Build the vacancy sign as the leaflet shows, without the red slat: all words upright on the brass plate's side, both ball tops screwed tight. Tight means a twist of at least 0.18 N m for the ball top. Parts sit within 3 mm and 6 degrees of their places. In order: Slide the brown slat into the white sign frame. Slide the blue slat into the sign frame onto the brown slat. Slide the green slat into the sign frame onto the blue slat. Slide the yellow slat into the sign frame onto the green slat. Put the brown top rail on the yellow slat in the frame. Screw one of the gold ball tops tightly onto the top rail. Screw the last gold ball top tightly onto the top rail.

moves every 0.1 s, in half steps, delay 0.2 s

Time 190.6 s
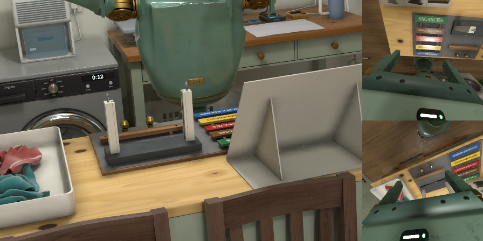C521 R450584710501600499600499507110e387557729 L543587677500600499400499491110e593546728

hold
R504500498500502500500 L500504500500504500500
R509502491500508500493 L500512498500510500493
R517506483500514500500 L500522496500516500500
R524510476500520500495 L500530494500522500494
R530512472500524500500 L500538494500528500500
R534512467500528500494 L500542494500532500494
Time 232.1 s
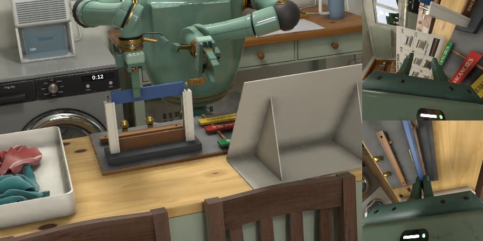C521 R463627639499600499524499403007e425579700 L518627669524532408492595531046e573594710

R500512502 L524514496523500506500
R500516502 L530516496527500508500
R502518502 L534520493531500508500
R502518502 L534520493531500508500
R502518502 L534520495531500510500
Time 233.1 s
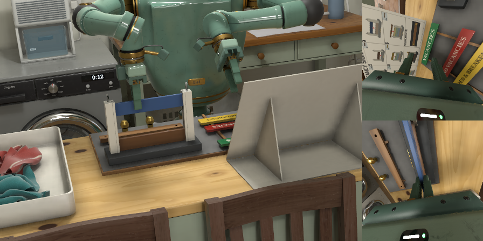C521 R463636639499600499524499403007e424584700 L533638666517575436481567572046e593593715

R500518500 L534518493531500510500
R502518500 L529522486531500508500
R502518502 L524524478531500508500
R500520502 L520526472531500508500
R500520502 L520528468531500508500
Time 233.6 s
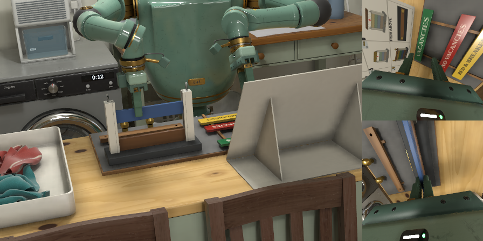C521 R463641639499600499524499403007e424587700 L541644664510591460477541588046e599594719

R500518500 L521530466531500510500
R502518500 L519528466531500510500
R502518500 L520528468529500508500
R500518502 L516532473525500506500
R500516502 L513538483516500505500
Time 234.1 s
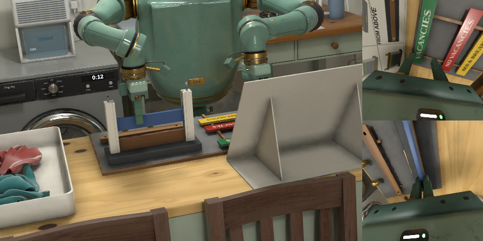C521 R463647639499600499524499403007e425590700 L547651655502599489475511596046e593597716

R500514502 L507542491
R500510502 L504538496502498500500
R500506502 L500530500
R502502502
L500504502
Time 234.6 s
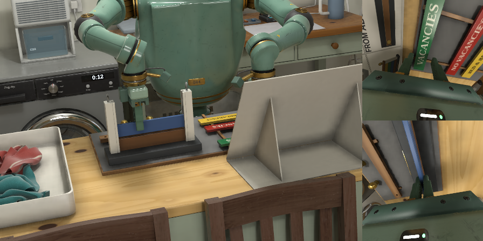C521 R463651639499600499524499403007e425592700 L549662652499600501474499597046e584602714

hold
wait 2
R500500502
hold
R500502502
hold
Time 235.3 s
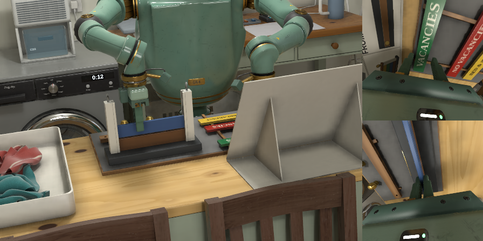C521 R463651639499600499524499403007e425593700 L549663652499600501474499597046e584603714

R500502502
R500502500
R500502500
R500502502
R500504502
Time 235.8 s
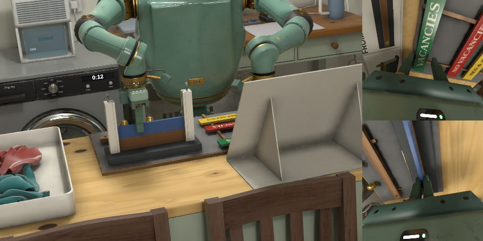C521 R463652639499600499524499403007e425593700 L549663652499600501474499597046e584603714

R500506502
R500498502
hold
hold
hold
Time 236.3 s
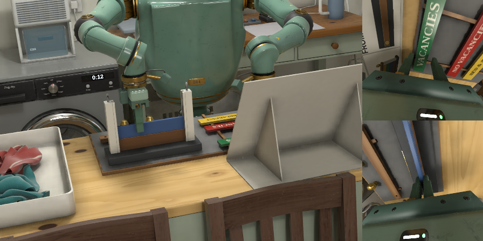C521 R463652639499600499524499403007e425593700 L549663652499600501474499597046e584603714

hold
hold
R500500500500500500517
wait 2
R500498502
hold
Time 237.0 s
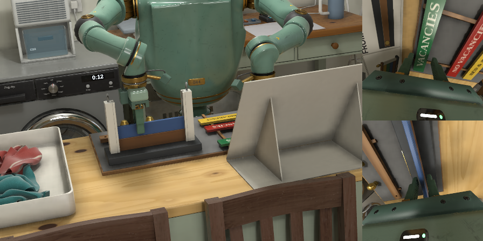C521 R463652639499600499524499403024e425593700 L549663652499600501474499597046e584603714

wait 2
R500484500 L500500502
R500466500 L500502502
R500448502 L500504500
R498434502 L500506500
R498420502 L500506502
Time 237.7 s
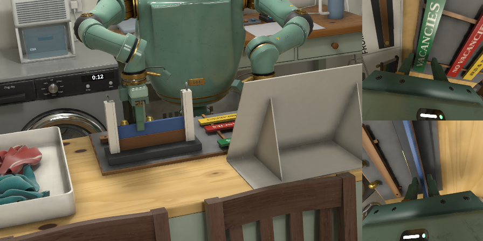C521 R463650639499600499524499403024e425591700 L549663652499600501474499597046e584603714

R500412502 L500506502
R502408502 L500508502
R502408504 L500510500
R507414508 L500508500
R519426513 L498508502
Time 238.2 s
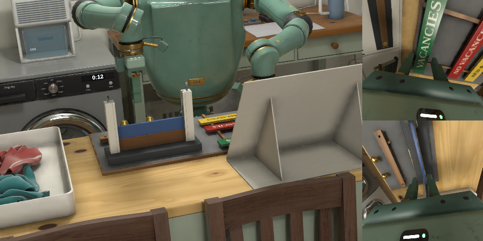C521 R463627639499600499524499403024e425579700 L549665652499600501474499597046e584604714

R542448525 L498508502
R563468537 L500510502
R575478542 L500508500
R577482542 L500508500
R580482544e532498498 L500508500
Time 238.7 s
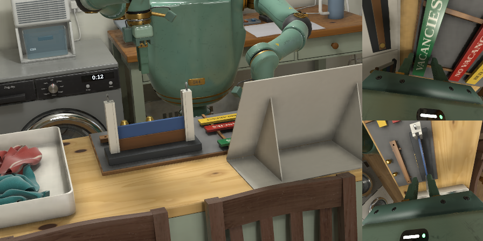C521 R472611644499600499524499403024e429568701 L549668652499600501474499597046e583606714

R578482544 L500508502
R571486543 L500506502
R561488537 L500506502
R546490529 L500504500
R534492519 L500504500
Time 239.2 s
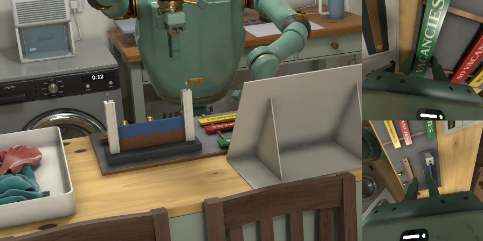C521 R493606655499600499524499403024e437567701 L549671652499600501474499597046e583607714

R519496509
R506498504
hold
L500498502
hold
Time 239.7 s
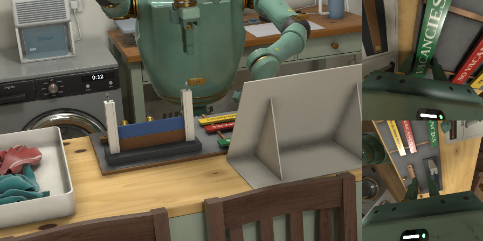C521 R501605659499600499524499403024e442566701 L549672652499600501474499597046e582607714

L500498502500500500460
L500498500500500500460
L500498500500500500465
hold
hold
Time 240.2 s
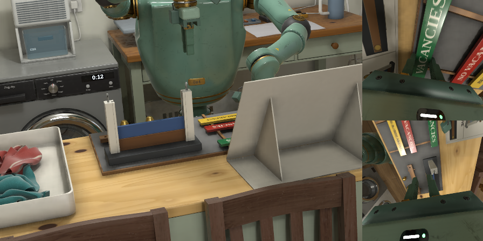C521 R500605659499600499524499403024e442566701 L549672652499600501474499597035e582607714

hold
L498484502
L498466504
L499450508498500500500
L497438510496500498500
L493436517488500497500
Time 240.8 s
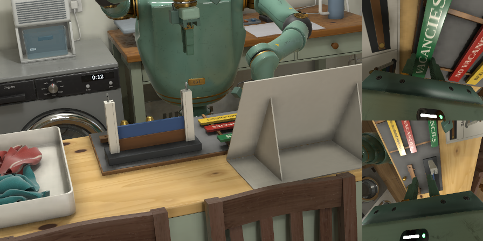C521 R500605659499600499524499403024e442566701 L549667652499600500474500597035e583606714

L488438523482500495500
L484446529475500494500
L482450531469500492500
L481452534467500490500
L480452532467500490500
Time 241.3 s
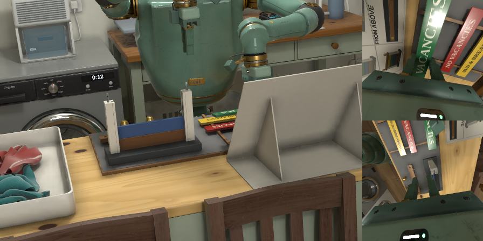C521 R500605659499600499524499403024e442566701 L546651658504598483474518595035e594599716

L480456528467500490500
L480458522467500492500
L479466514469500492500
L480472504469500490500
L482476497467500488500
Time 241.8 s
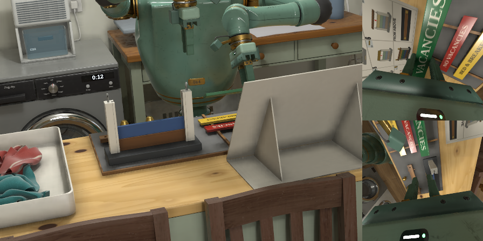C521 R500605659499600499524499403024e442566701 L541639664511588453477548584035e600593719

L480476498465500491500
L480476500465500491500
L482474497467500490500
L482474497467500490500
L478476500467500490500
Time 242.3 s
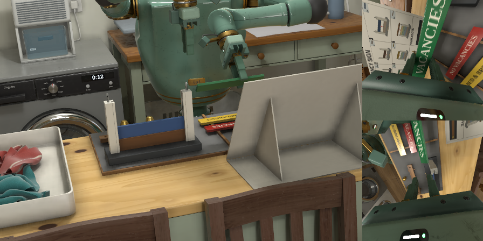C521 R500605659499600499524499403024e442566701 L536633663518567428482574565035e596591717

L478474500465500491500
L480472500465500491500
L480472500467500490500
L480474500467500490500
L476474500465500491500
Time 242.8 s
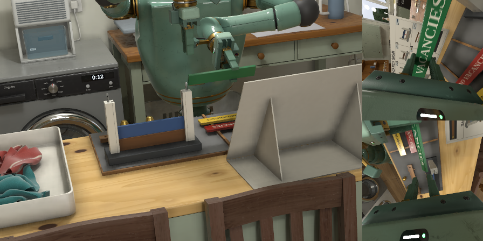C521 R500605659499600499524499403024e442566701 L531625662523540411490592539035e589592714

L470472500465500493500e463514491
L462474497469500492500
L455478493473500492500
L459484493479500494500
L467486494486500497500
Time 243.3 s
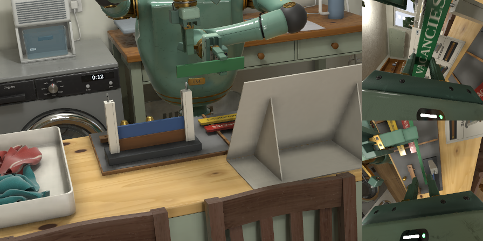C521 R500605659499600499524499403024e442566701 L522618661525510404497599510035e579596711

L482492497
hold
hold
hold
R500510500
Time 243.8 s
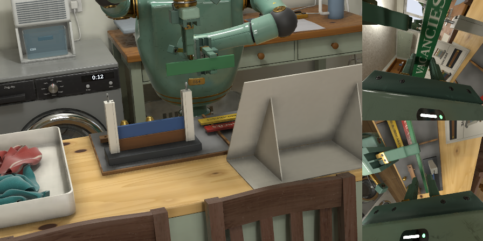C521 R500605659499600499524499403024e442566701 L517616659526501403499600501035e571599710

R500522500500500500497
R498536502
R498544502
R500540500
R500528500
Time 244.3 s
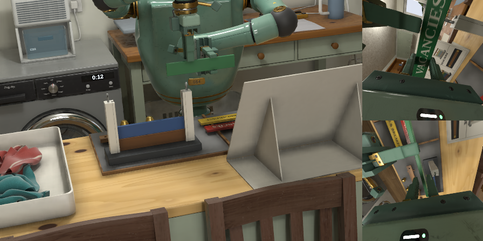C521 R500611659499600499524499403021e441568700 L517616659525501403499600501035e572599710

R500514502
hold
hold
hold
R500498502500500500479
hold
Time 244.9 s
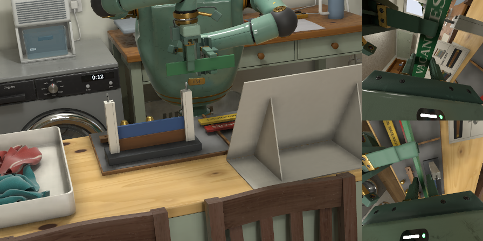C521 R500616659499600499524499403021e440573700 L517616659526501403499600501035e572599710

hold
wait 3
L500498502498500498515
L500498502498500498511
L500500502500500500500
hold
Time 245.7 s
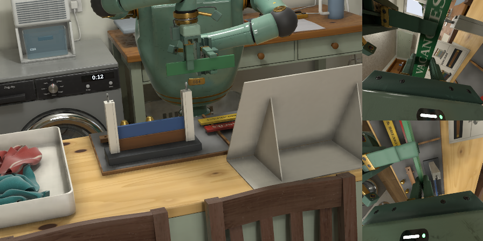C521 R500616659499600499524499403007e440573700 L517616659525501403499600501035e572599710

hold
hold
hold
hold
R501498490 L498498506
R502498476 L497498510
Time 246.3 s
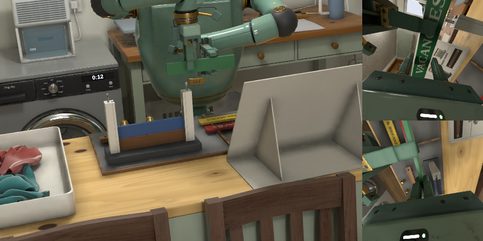C521 R500616659499600499524499403007e440573700 L517616659525501403499600501046e572599710

R503500464 L497498516
R497500456498500500500 L496500520
R477500460 L496504522504500500500e498522504
R456500469 L498506520506500502500e500520504
R438500477 L497508516508500503500e502518504
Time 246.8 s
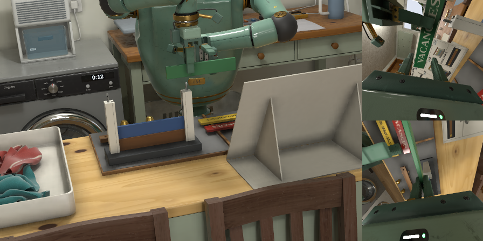C521 R500616651499600499524499403007e446572700 L516616663525502403499600501046e572603711

R432498481 L501512512510500503500
R432498481 L505516510512500503500
R432500481 L507516508512500503500
R430500481 L504516506514500503500
R430500481 L504518506514500505500
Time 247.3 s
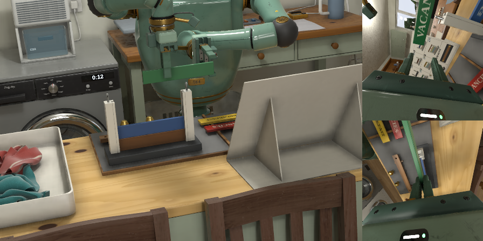C521 R483616644499600499524499403007e437572700 L516620667525512404497599511046e572607712

R432502481e468510502 L505516508514500505500
R438504483 L507516508514500503500
R457516489 L506514506512500503500
R476528496 L504514506512500503500
R490532499 L504510506510500503500
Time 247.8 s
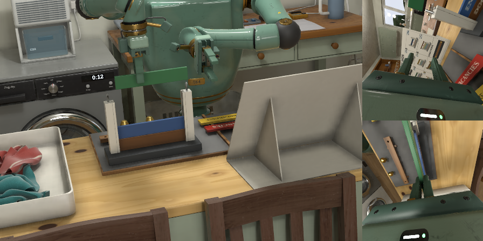C521 R465618639499600499524499403007e428573701 L518625668524525406493597524046e575609713

R498526500 L502506504506500502500
R500514502
L500500502
hold
hold
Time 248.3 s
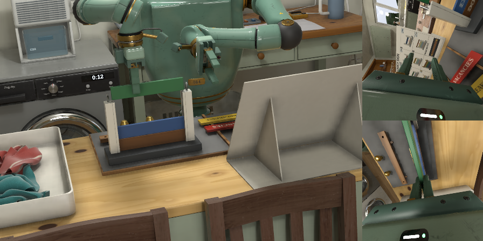C521 R463624639499600499524499403007e426577700 L518627669524531408492595530046e576610713

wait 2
R500502500
hold
R500502502
R500502502
R500502502
R500502502
